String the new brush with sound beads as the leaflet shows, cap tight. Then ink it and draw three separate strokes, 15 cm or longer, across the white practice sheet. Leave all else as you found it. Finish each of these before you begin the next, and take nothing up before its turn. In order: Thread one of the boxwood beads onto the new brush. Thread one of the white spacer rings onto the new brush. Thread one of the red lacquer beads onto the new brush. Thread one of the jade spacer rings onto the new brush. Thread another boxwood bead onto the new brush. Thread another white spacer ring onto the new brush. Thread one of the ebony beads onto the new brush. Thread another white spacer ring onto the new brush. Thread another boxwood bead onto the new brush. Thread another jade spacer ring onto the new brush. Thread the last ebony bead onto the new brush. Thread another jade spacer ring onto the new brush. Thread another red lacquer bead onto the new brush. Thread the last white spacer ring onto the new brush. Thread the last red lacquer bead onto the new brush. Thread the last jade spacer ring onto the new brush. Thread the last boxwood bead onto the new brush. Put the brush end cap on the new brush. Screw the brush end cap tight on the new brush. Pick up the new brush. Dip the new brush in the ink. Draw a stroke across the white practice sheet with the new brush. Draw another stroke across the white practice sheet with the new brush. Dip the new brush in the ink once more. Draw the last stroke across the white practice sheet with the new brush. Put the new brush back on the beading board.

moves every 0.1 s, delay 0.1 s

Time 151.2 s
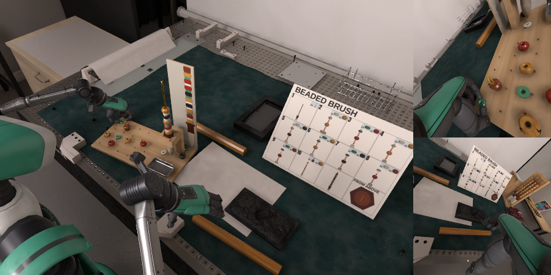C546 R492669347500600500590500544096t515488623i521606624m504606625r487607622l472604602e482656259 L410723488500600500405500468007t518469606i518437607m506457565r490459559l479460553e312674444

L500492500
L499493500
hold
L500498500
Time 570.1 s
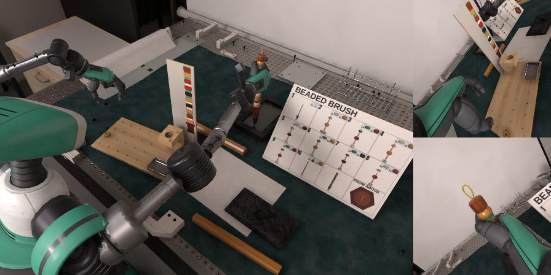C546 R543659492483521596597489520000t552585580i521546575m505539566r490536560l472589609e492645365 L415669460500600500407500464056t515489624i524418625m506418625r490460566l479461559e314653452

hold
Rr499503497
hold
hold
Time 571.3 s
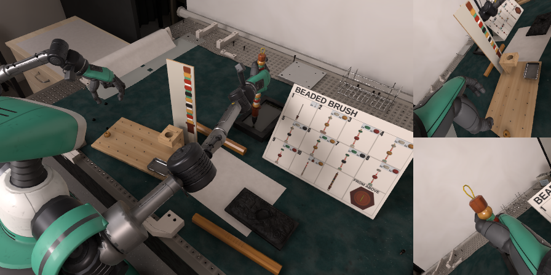C546 R543659492483521596597489520000t552584579i521546576m506540565r490536560l472589609e492646365 L415669460500600500407500464056t515489624i524418625m506418625r490460566l479461559e314653452

hold
hold
Rt498502498
Rr501502497
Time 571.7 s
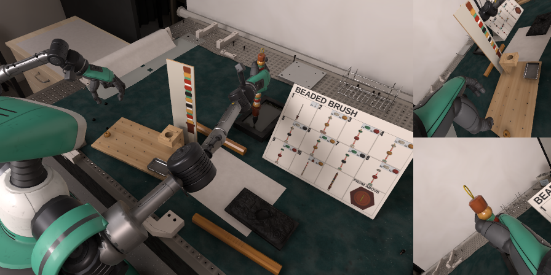C546 R543659492483521596597489520000t552585579i521546575m506539565r490537560l472589609e492646365 L415669460500600500407500464056t515489624i524418625m506418625r490460566l479461559e314653452

hold
Rt498502499
hold
hold
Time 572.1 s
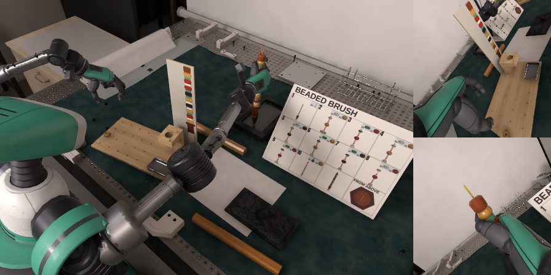C546 R543659492483521596597489520000t552585580i521546575m506539565r491536560l472589609e492646365 L415669460500600500407500464056t515489624i524418625m506418625r490460566l479461559e314653452

Rr499503497
hold
hold
hold
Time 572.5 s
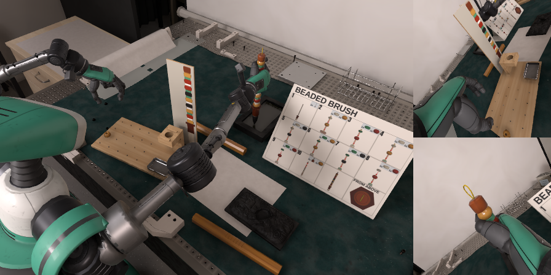C546 R543659492483521596597489520000t552584580i521546576m506539565r490537561l472589609e492646365 L415669460500600500407500464056t515489624i524418625m506418625r490460566l479461559e314653452

hold
Rr501502496
hold
Rt498502498
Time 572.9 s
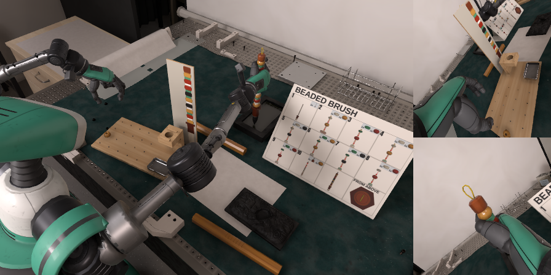C546 R543659492483521596597489520000t552584580i521546576m506539565r490536560l472589609e492646365 L415669460500600500407500464056t515489624i524418625m506418625r490460566l479461559e314653452

Rt498502498r500503497
hold
Rt498502498r499503498
hold
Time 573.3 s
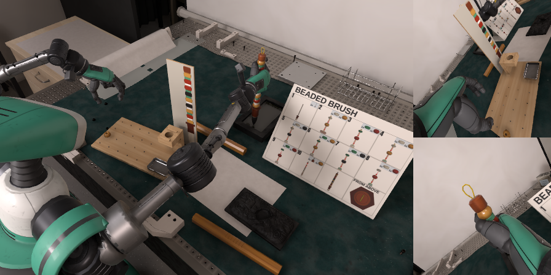C546 R543659492483521596597489520000t553584579i521546576m506540565r490536560l472589609e492646365 L415669460500600500407500464056t515489624i524418625m506418625r490460566l479461559e314653452

hold
Rr500502497
hold
Rr501502496
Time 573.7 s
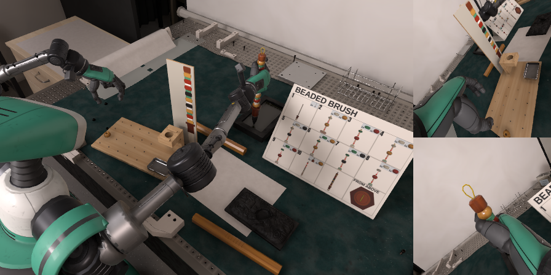C546 R543659492483521596597489520000t552585579i521546576m506540565r490536561l472589609e492646365 L415669460500600500407500464056t515489624i524418625m506418625r490460566l479461559e314653452

hold
hold
hold
Rr499503497
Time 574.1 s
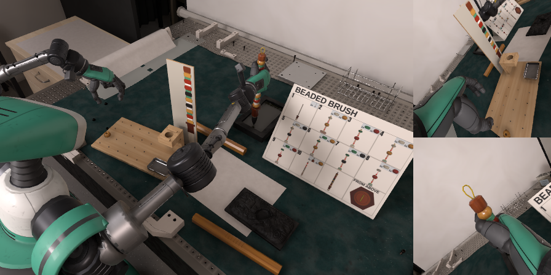C546 R543659492483521596597489520000t552584580i521546576m506540565r491536560l472589609e492646365 L415669460500600500407500464056t515489624i524418625m506418625r490460566l479461559e314653452

Rt498502498
hold
hold
hold
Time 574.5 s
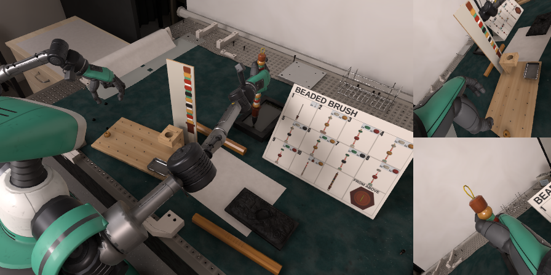C546 R543659492483521596597489520000t552584579i521546576m506540565r490536560l472589609e492646365 L415669460500600500407500464056t515489624i524418625m506418625r490460566l479461559e314653452

hold
hold
hold
hold
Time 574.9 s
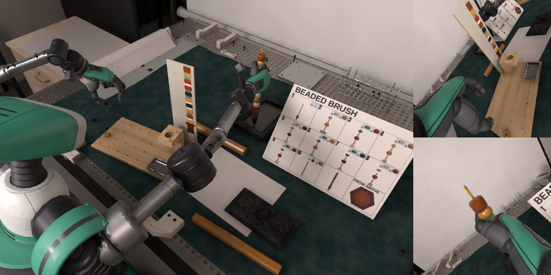C546 R543659492483521596597489520000t552584579i521546576m506539565r490536560l472589609e492646365 L415669460500600500407500464056t515489624i524418625m506418625r490460566l479461559e314653452

hold
Rr500503498
hold
hold
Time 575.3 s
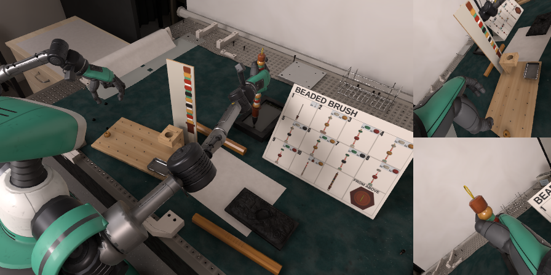C546 R543659492483521596597489520000t552584579i521546575m505539566r490536560l472589609e492646365 L415669460500600500407500464056t515489624i524418625m506418625r490460566l479461559e314653452

hold
hold
Rr500503496
Rr500502496
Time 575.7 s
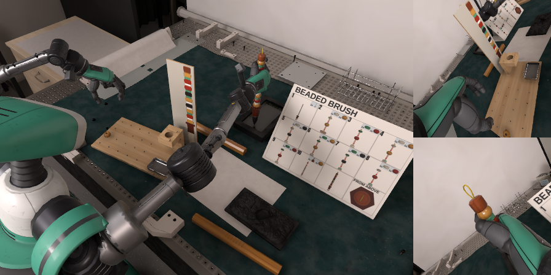C546 R543659492483521596597489520000t553584580i521546576m506540565r490537561l472589609e492646365 L415669460500600500407500464056t515489624i524418625m506418625r490460566l479461559e314653452

hold
hold
hold
Rr500503497
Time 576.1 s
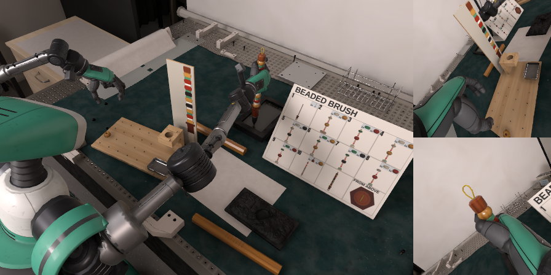C546 R543659492483521596597489520000t552584580i521546576m506540566r490536560l472589609e492646365 L415669460500600500407500464056t515489624i524418625m506418625r490460566l479461559e314653452

hold
hold
hold
hold
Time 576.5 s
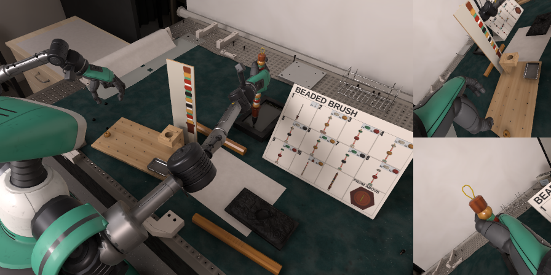C546 R543659492483521596597489520000t552584579i521546576m506539565r490536560l472589609e492646365 L415669460500600500407500464056t515489624i524418625m506418625r490460566l479461559e314653452

hold
hold
hold
hold
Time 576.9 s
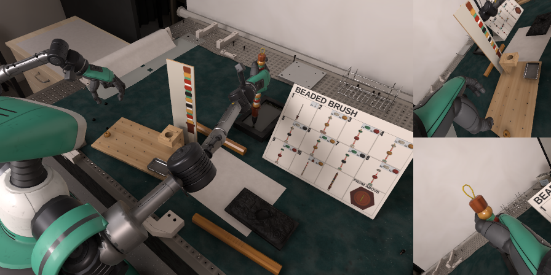C546 R543659492483521596597489520000t552584579i521546576m506540565r490536560l472589609e492646365 L415669460500600500407500464056t515489624i524418625m506418625r490460566l479461559e314653452

hold
hold
hold
hold
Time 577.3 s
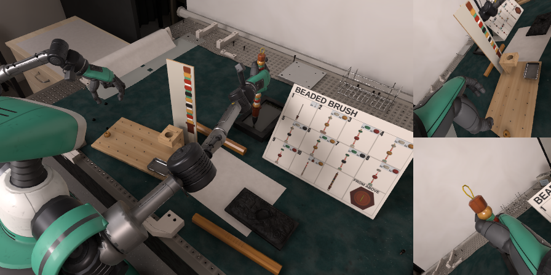C546 R543659492483521596597489520000t553584579i521546576m506539565r490536560l472589609e492646365 L415669460500600500407500464056t515489624i524418625m506418625r490460566l479461559e314653452

hold
hold
hold
hold
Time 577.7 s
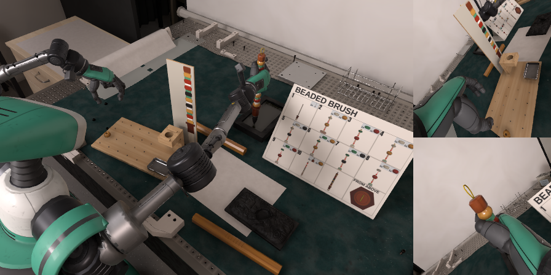C546 R543659492483521596597489520000t552584579i521546575m506539565r490536560l472589609e492646365 L415669460500600500407500464056t515489624i524418625m506418625r490460566l479461559e314653452

hold
hold
hold
hold
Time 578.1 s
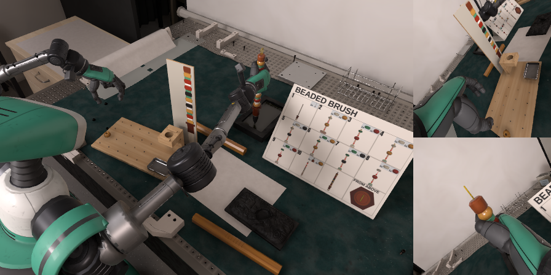C546 R543659492483521596597489520000t552584580i521546576m506540566r490536561l472589609e492646365 L415669460500600500407500464056t515489624i524418625m506418625r490460566l479461559e314653452

hold
hold
hold
hold
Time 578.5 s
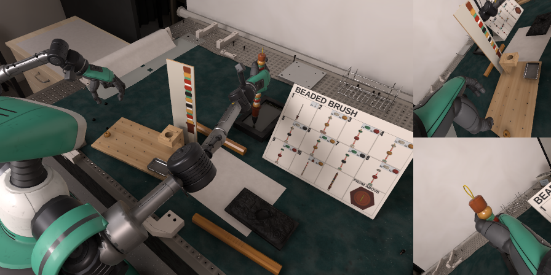C546 R543659492483521596597489520000t552584580i521546576m506539565r490537561l472589609e492646365 L415669460500600500407500464056t515489624i524418625m506418625r490460566l479461559e314653452

R499493498
R499487498
R498479499
R497476499
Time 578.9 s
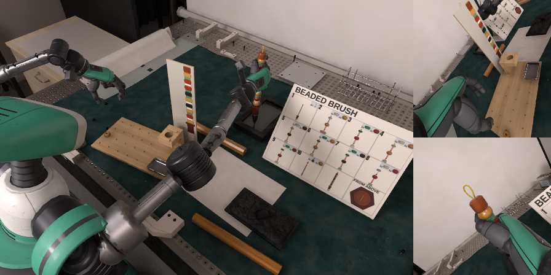C546 R543655491483521596597489520000t552584579i521546575m506540565r490536560l472589609e491643365 L416669460500600500407500464056t515489624i524418625m506418625r490460566l479461559e314653452

R495471494
R491472487499498500500
R485479479498494500500
R479488474498490500500
